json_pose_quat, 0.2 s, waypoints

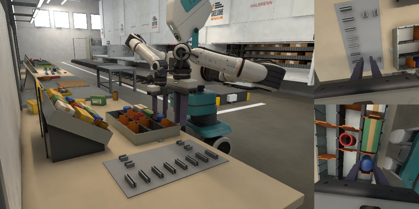R 283 77 914, 0 0 -100, -99 -12 0, 47. L 337 372 987, 0 0 -100, 12 -99 0, 24. Base. Camera 747 1058 1259, -40 -88 -25, -91 41 1
{"right": {"position": [0.283, 0.077, 0.914], "rotation": [0.000, 0.748, -0.663, -0.002], "gripper": 0.047}, "left": {"position": [0.337, 0.372, 0.987], "rotation": [0.000, -0.998, -0.060, 0.000], "gripper": 0.024}, "base": [0.000, 0.000, 0.000]}

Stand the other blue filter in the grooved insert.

{"right": {"gripper": 0.063}}
